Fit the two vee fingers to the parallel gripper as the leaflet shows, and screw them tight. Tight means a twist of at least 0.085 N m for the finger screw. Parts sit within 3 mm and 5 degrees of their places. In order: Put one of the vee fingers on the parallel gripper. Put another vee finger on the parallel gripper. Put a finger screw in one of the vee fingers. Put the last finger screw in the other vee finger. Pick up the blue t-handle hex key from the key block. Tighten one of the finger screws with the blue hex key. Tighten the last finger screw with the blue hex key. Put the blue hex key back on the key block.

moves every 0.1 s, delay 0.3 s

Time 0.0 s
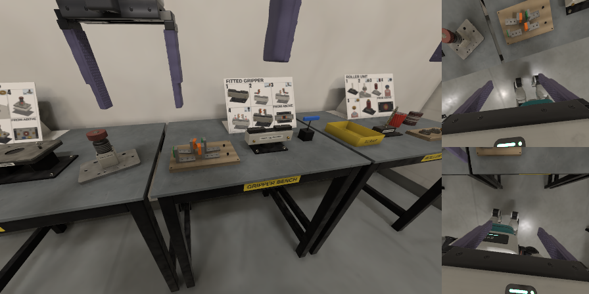C531 R527499282500600500600500505128e581468244 L461520323500600500600500505128e419487271 E497531

hold
R500498500 L500498500
R500492500e500492500 L500492500e500492500
R500485500e501484500 L500485500e499484500
R500479500e500479500 L500479500e500479500
R500475500e498479501 L500475500e503478500
R500475500e497478499 L500475500e503478500
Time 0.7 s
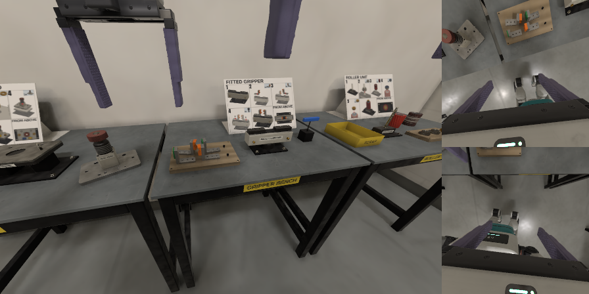C531 R527499282500600500600500505128e580468244 L461519323500600500600500505128e419487271 E497531

R500477500e497478497 L500477500e502479500
R500479500e499479498 L500479500e500479500
R500481500e501480501 L500480500e499480500
R500480500e501480501 L500480500e499480500
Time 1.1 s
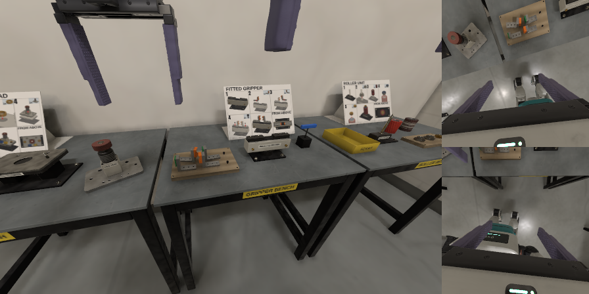C531 R527497282500600500600500505128e580469244 L461518323500600500600500505128e420487271 E497531

R500480500e501480501 L500480500e499479500
R500479500e500479500 L500480500e500479500
R500480500e501480501 L500480500e499479500
R500484500e503480501 L500484500e497481500
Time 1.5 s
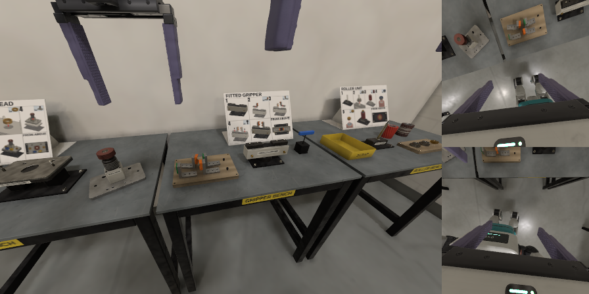C531 R527497282500600500600500505128e580468244 L461518323499600500600501505128e420486271 E497531

R500492500e504486500 L500492500e496487500
hold
hold
L500499500
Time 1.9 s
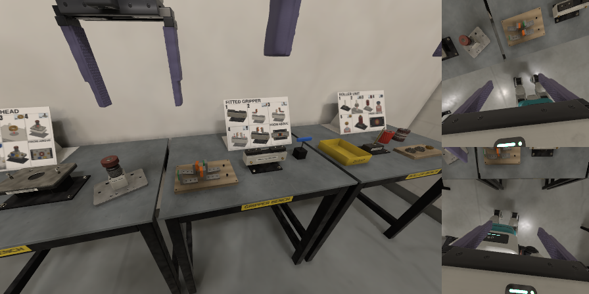C531 R527499282500600500600500505128e580469244 L461519323499600500600500505128e420487271 E497531

R500499500
hold
B500500497
B501500490
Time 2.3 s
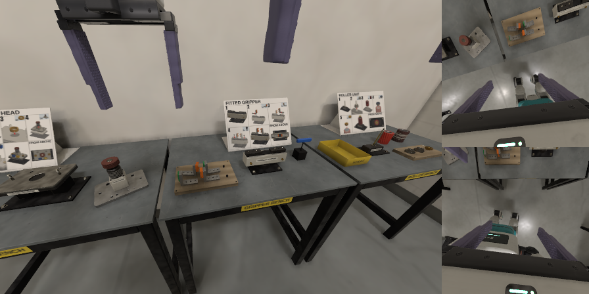C531 R527499282500600500600500505128e581468244 L461520323500600500600500505128e419487271 E497531

B502500479
B504500468
R501500500 L501500501 B505500457
L501500501 B506500448
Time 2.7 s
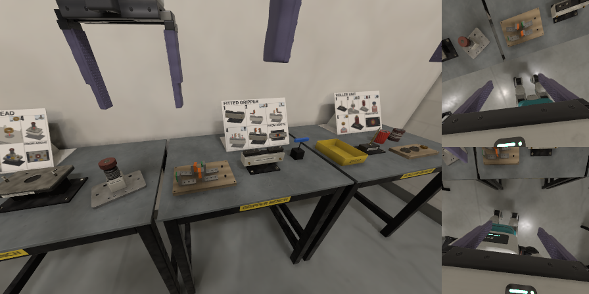C531 R527499282500600500600500505128e581468244 L461520323500600500600500505128e419487271 E497531

B506499440
L501500500 B507499433
B508500428
R501500500 L501500500 B508500424
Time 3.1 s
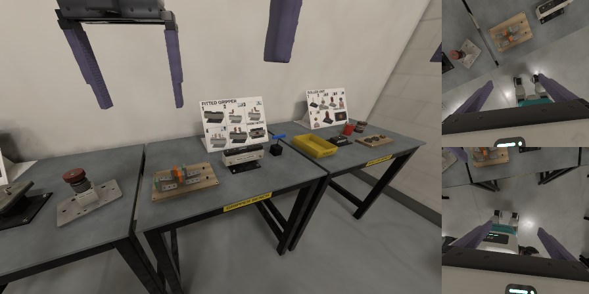C531 R527499282500600500600500505128e580468245 L461520323500600500600500505128e418487269 E497531

B508499422
B508499422
B508499424
B508500427
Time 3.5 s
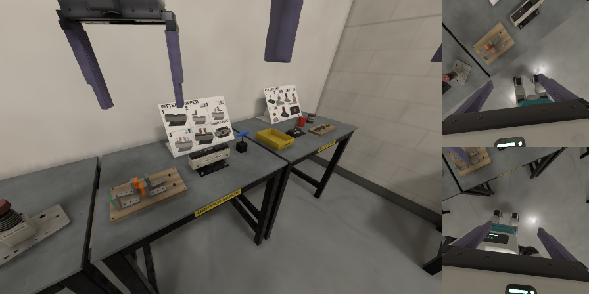C531 R527499282500600500600500505128e581468244 L462520323500600500600500505128e420487272 E497531

B508500431
B507500437
B506499445
B505500454
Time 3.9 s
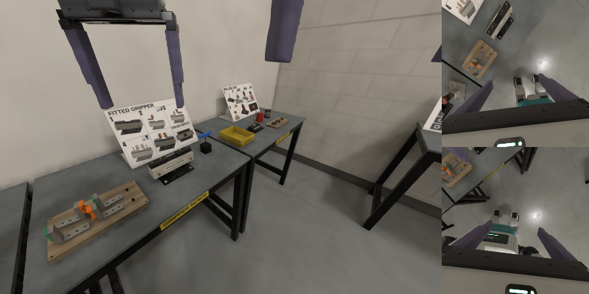C531 R527499282500600500600500505128e580468245 L462520323499600500600501505128e418487269 E497531

B504500463
B503500474
R499500500 L499500500 B501500485
R499500500 L498500499 B502500495
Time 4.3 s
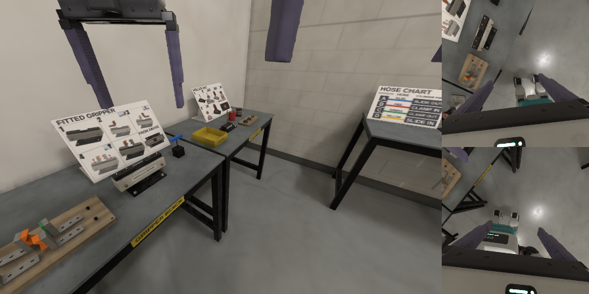C531 R527499282499600500600501505128e581468244 L462520323499600500600501505128e419487272 E497531

B509500500
B520500501
B533500500
B544500500
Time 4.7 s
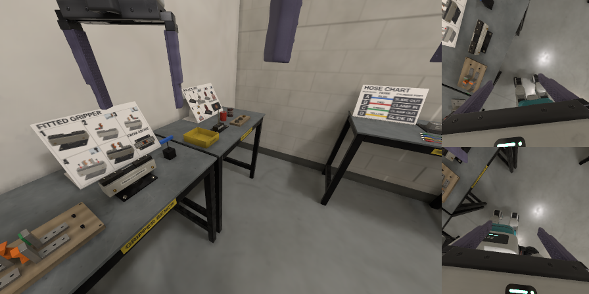C531 R527499282500600500600500505128e581468244 L461520323499600500600501505128e419487272 E497531

B552500500
B558500500
L500500501 B563500499
B565500499
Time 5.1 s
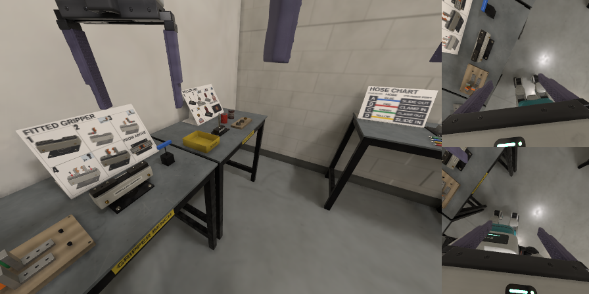C531 R527499282500600500600500505128e581468241 L461520323499600500600501505128e419487269 E497531

B564500500
B560500500
B555500500
R500499499 B548500500
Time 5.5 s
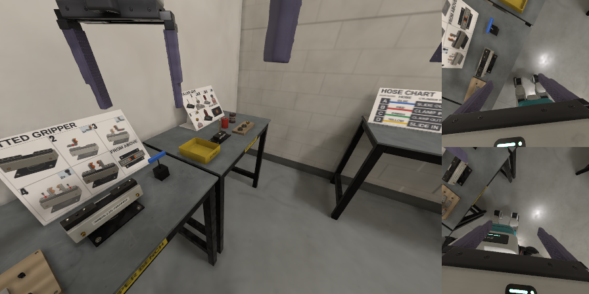C531 R527499282500600500600500505128e581468243 L461520323499600500600501505128e419487271 E497531

B539500500
B529500500
B517500500
B506500501
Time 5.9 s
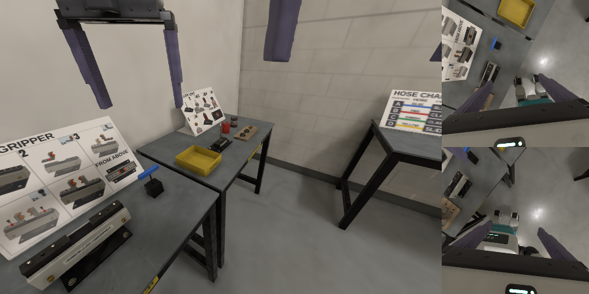C531 R527499282500600500600500505128e581468243 L461520323500600500600500505128e419487271 E497531

B500500506
B500500516
B502500526
B504500535
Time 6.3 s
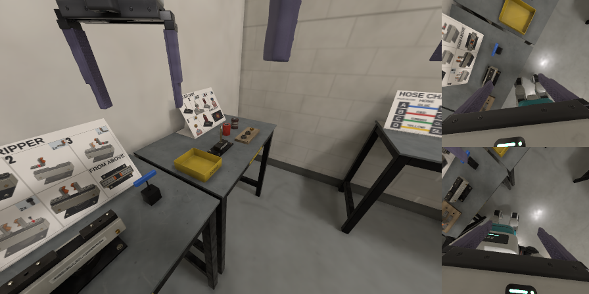C531 R527499282500600500600500505128e580468244 L461520323499600500600501505128e419487271 E497531

B505500544
R499500500 L499500499 B506500553
B506500560
B506500565
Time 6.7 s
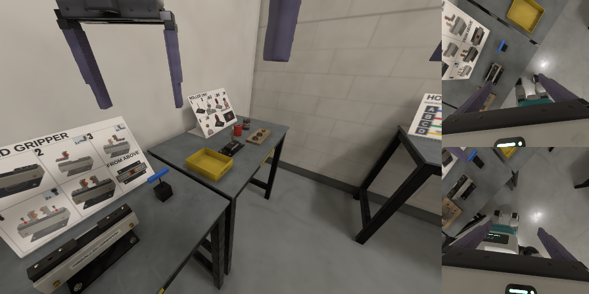C531 R527499282500600500600500505128e581468244 L461520323499600500600501505128e419487271 E497531

B506501570
B507501575
L499500500 B507500578
L499500500 B507500580
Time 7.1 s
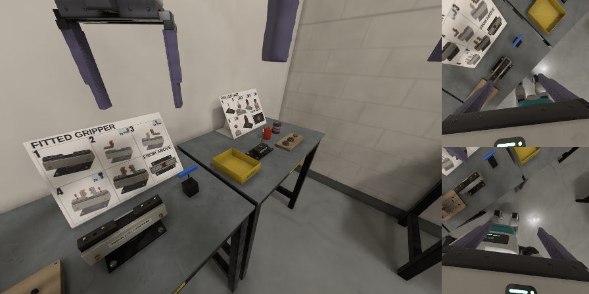C531 R527499282500600500600500505128e580468244 L461520323500600500600500505128e419487271 E497531

B507501580
B507501579
B507500577
B506500574
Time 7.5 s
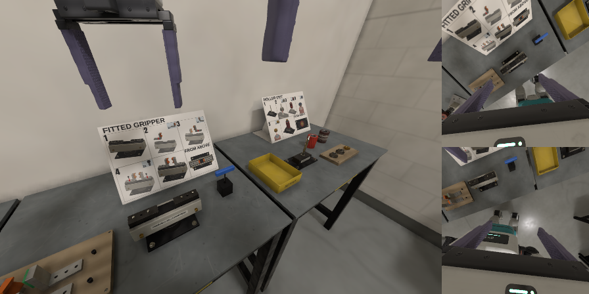C531 R527499282500600500600500505128e581468241 L461520323500600500600500505128e420487273 E497531

B506501570
B506501564
B505500557
B504500549
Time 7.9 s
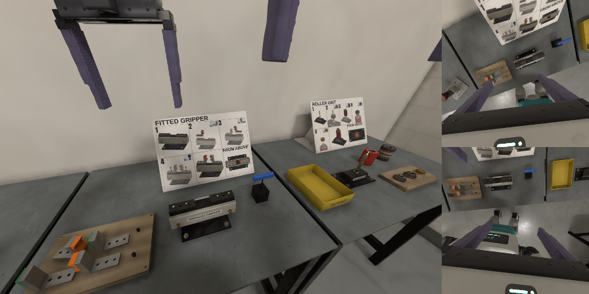C531 R527499282500600500600500505128e580468244 L461520323500600500600500505128e418487271 E497531

B504500541
L501500500 B503500533
B502500523
B501500513
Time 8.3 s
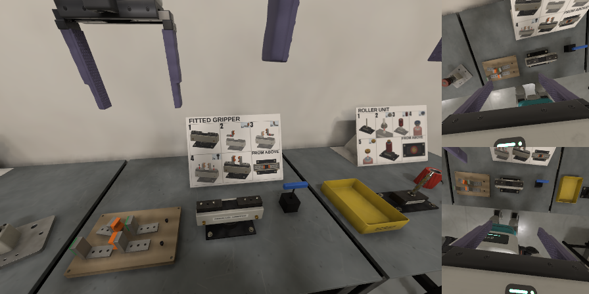C531 R527499282500600500600500505128e580468244 L461520323500600500600500505128e419487271 E497531

R502500499 L501499500
hold
L501500500
hold
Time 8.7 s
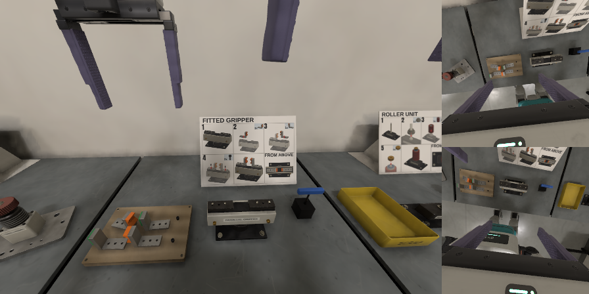C531 R527499282500600500600500505128e580468244 L461520323500600500600500505128e419487271 E497531

hold
hold
E500501
E502514
E506540
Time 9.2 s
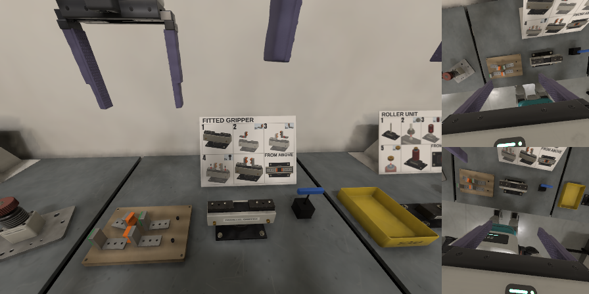C531 R527499282500600500600500505128e581468244 L461520323499600500600500505128e419487271 E497531

E510566
E511578
E509566
hold
hold
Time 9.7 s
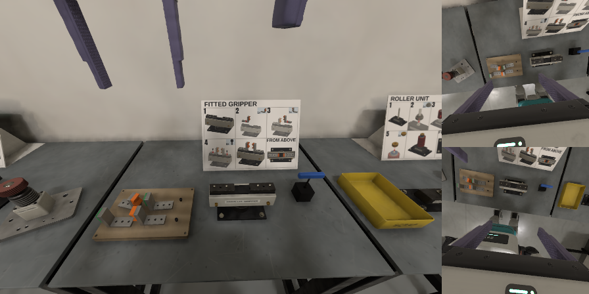C542 R528495283500600500600500502128e581464243 L464516325499600500600500502128e420483275 E499541

hold
hold
hold
hold
